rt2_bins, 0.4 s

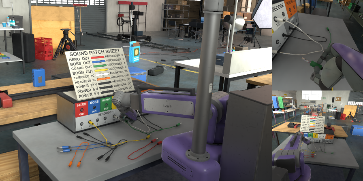R 631 83 93, 49 6 -87, -11 -99 -13, 0, tips 19 36 104, 19 58 104, 7 33 70, -8 29 64, -17 31 57. Base. Camera -752 900 751, 81 -52 -28, -53 -85 4

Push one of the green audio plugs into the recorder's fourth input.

0 170 143 107 138 127 152 254 128 128 128 128 128 128 128 128 128 128 128 128 128 128 128 128 128 128
